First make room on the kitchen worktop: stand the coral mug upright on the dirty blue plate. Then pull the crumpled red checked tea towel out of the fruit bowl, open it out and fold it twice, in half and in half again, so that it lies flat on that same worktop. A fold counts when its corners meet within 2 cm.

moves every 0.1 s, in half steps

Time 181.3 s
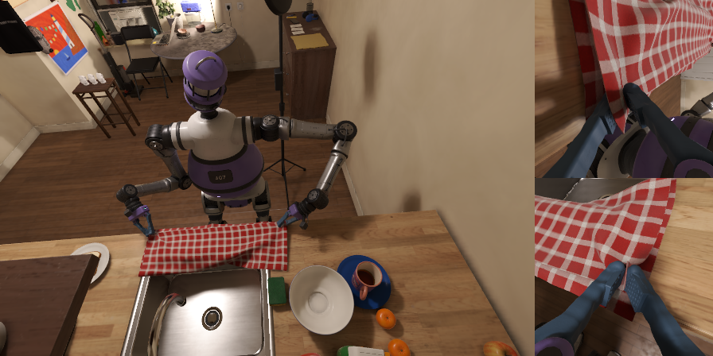C551 R352748372548556432413541473001e361763465 L498748380425564481438423484002e574684457

R499500502500500500500 L502500501501500498500
hold
L502500501
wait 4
R498500499
hold
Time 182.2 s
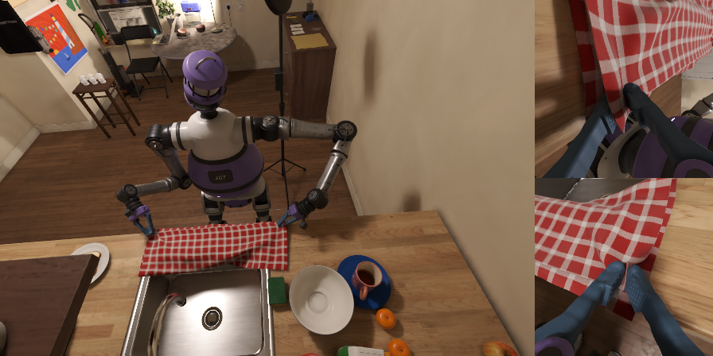C551 R352748372548556432413542473001e361763465 L498748380426564481438423483002e574684457

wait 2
R499500504
R498500510
R498500514
R498500514
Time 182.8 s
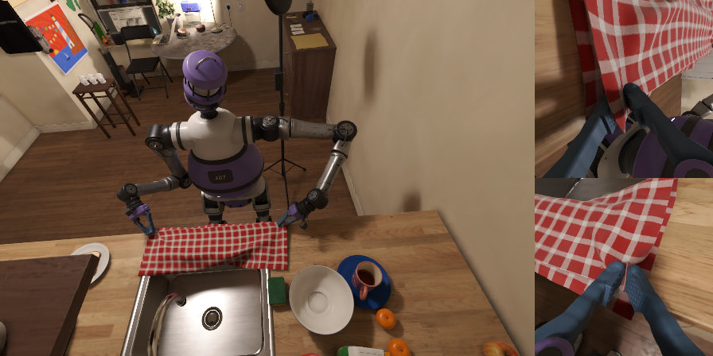C551 R352748374548556432413542473001e361763467 L498748380426564481438423483002e574684457

R498500510
hold
R499500502
hold
hold
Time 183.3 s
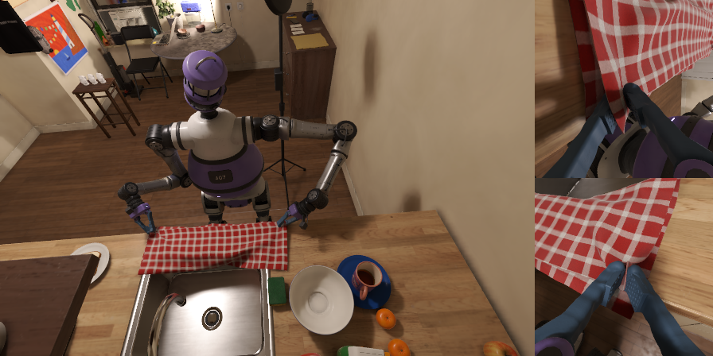C551 R352748375548556432413542473001e362762468 L498748380426564481438423483002e574684457

hold
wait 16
R497496507
R493492517
R494496521
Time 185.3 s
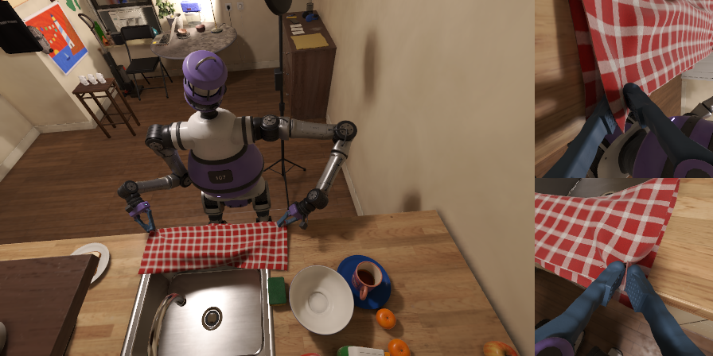C551 R351747377548556432413542473001e361762469 L498748380426564481438423483002e574684457

R496500520
R497502514
hold
hold
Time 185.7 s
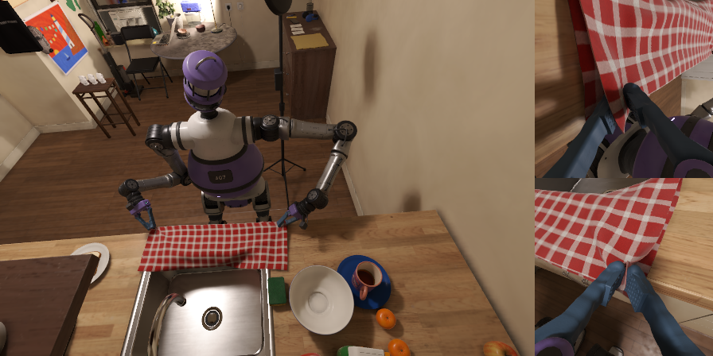C551 R351748380548556432413542473001e362762471 L498748380426564481438423483002e574684457

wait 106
R500500500 L500500500
hold
hold
hold
R498498499500500500519 L503500499500500500518
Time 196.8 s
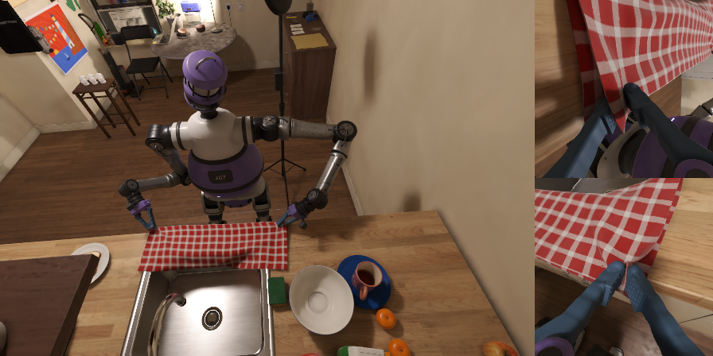C551 R351748380548556432413542473001e362762471 L497748380426564481438423483002e574684457

hold
hold
hold
R502500501
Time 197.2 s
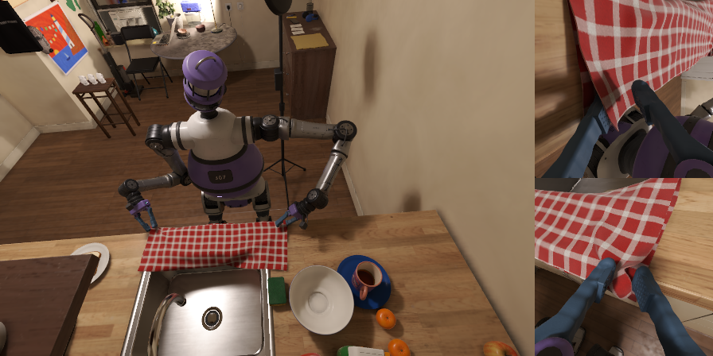C551 R351748380548556432413542473020e362762471 L498748380426564481438423483019e574684457

hold
R499500502 L502500501
R489496511 L516492504
R477492519 L529482507
R472490526499498502500 L536472508
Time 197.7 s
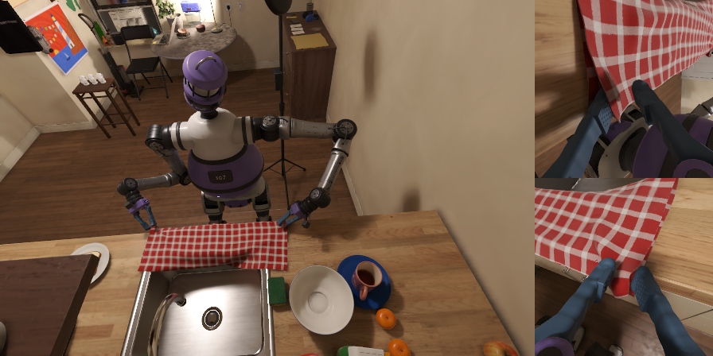C551 R348747382548556432413542473020e361762472 L501746381426564481438423483020e574683460

R472490526496494505500 L535462505500498500500
R471488523488486514500 L529444499499490502500
R470486520478476522500 L515428491497484503500
R473484519472470526500 L483428478491484501500
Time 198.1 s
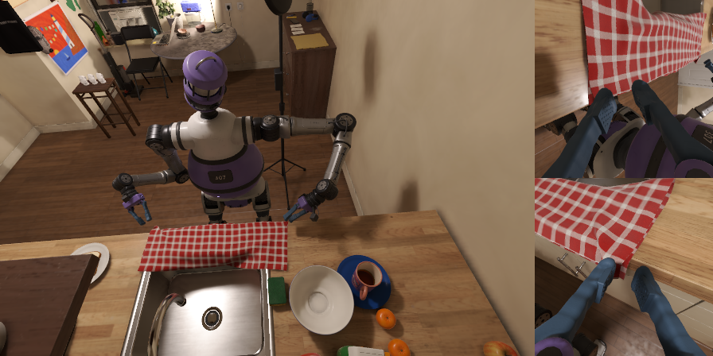C551 R342744387550554432413530460020e354761476 L507734381427563475440422480020e574681468

R474484517469468529500e456488530 L449436466484486496500
R478488513468470530500e452484539 L419452459480490492500
R482492512468470530500e468486530 L403462457477492488500
R490496509467472530500e493492519 L399468455475494488500
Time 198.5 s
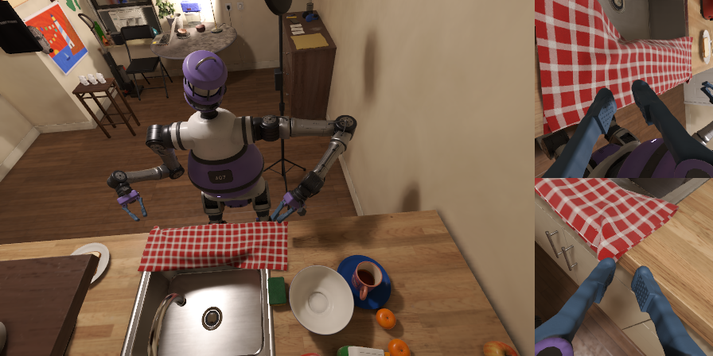C551 R337741391554550432422498437020e346758482 L491723373433563460437424486020e574681460

R495502502464476531500 L398470455473494487500
R497506501464476531500 L397474456473496487500
R499506502464476531500 L395476460475498488500e460488385
R499508502462478530500 L395482462476500486500e452488384
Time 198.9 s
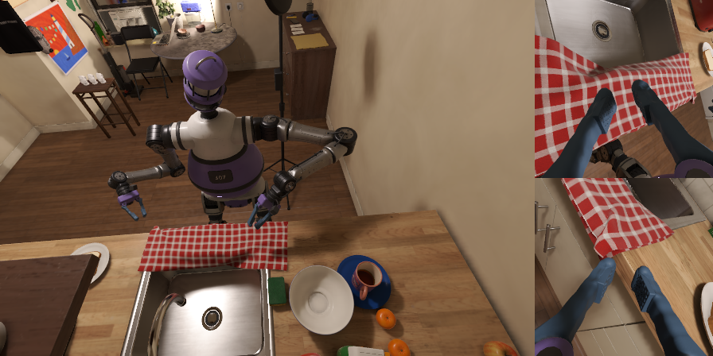C551 R336742391556544430440463429020e348758485 L469717363440560447430429498020e568679437

R500508500462478530500 L394490464476504486500
R500506500464476531500 L394498468475508488500
R500506500463476533500 L395508473475514488500
R501506503463478533500 L398518476476518486500
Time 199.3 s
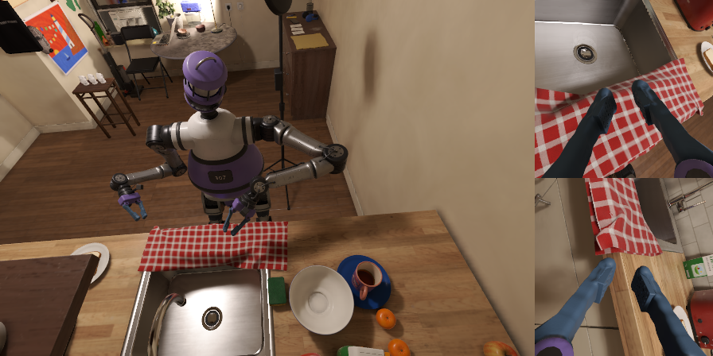C551 R336743391559537428464432436020e350758486 L445716356442555440424437516020e554680413

R501506503464478531500 L397524478477520487500
R499508502464476531500 L398526481477522487500
R500508500464476531500 L397528482478522485500
R502506501462478530500 L397528482478522485500
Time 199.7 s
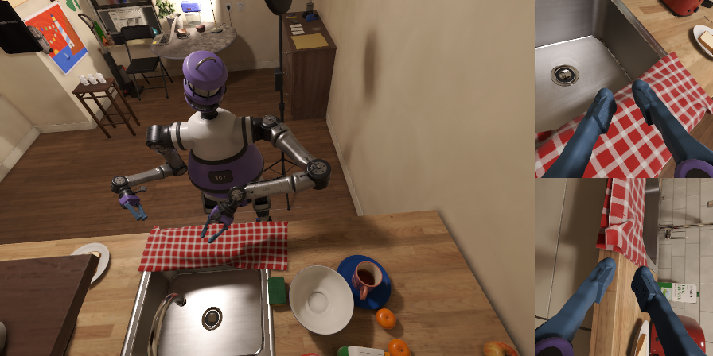C551 R336745392563532429493412454020e350758486 L423721352438552441422450538020e535684398

R501506503462478530500e504502491 L397528482478522485500
R501506503467480528500 L400528481478522485500
R499506502473482524500 L400530481478522485500
R499504502483490515500 L397530482478524485500
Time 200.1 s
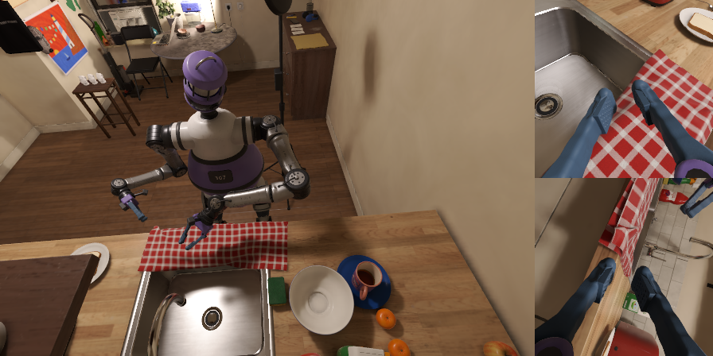C551 R337746392568527432517404478020e350758485 L400726348434549443426466558020e515685389

L397530482478524485500
L400528481477522487500
L400528481477522487500
L402528482480522485500
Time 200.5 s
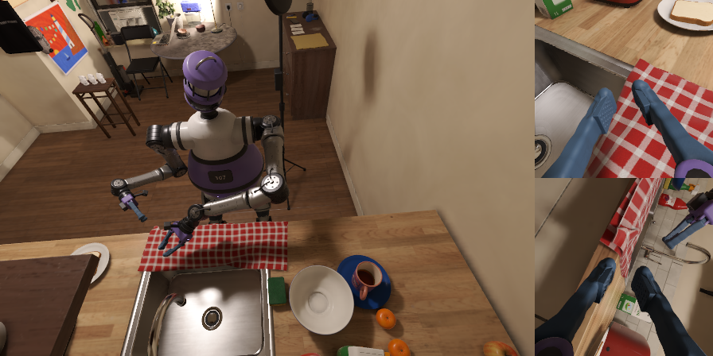C551 R337746392568527432520404481020e351758485 L377732344429547448435484574020e493685386

L408526482480520485500
L426520485483516489500
L448516490489512491500
L475508492493506495500
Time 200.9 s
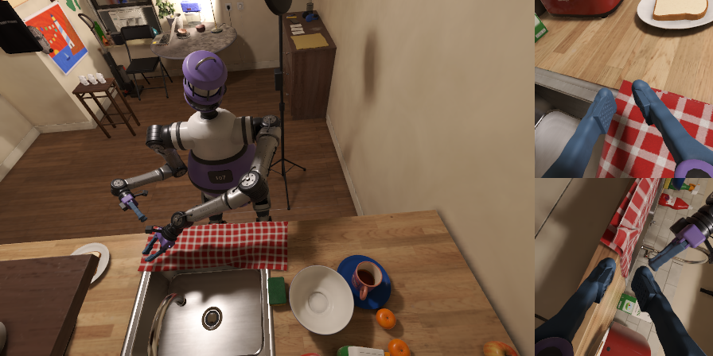C551 R336746392568527432520404481020e351758485 L361736341426547452444498583020e474683388

hold
hold
L503502499
L498504499500500500522
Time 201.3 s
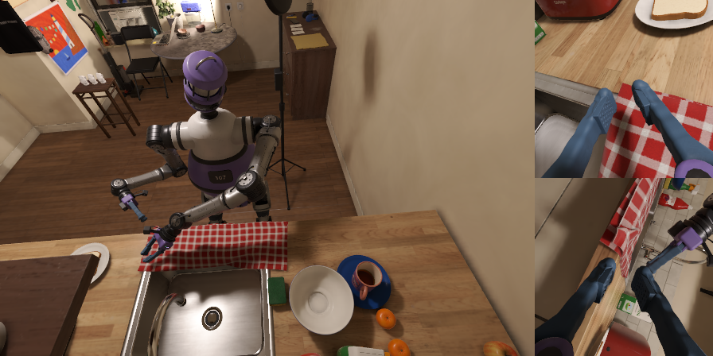C551 R336746392568527432520404481020e350758485 L360737341426547451445500583020e473683388

L489514496
L480526492
L479532494
L486530497
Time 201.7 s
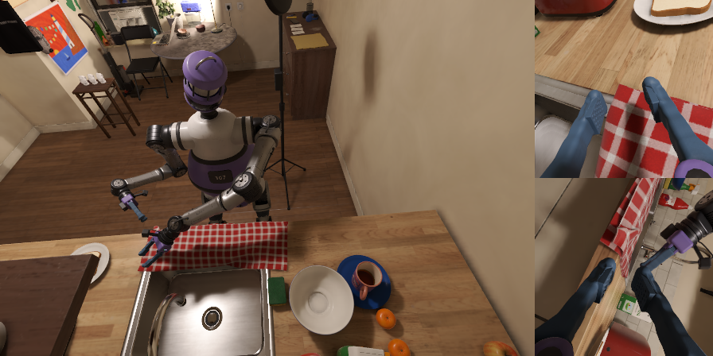C551 R336746392568527432520404481020e350758485 L356741340426547452445500583042e468687389

L494530498
L499526497
L499516502
hold
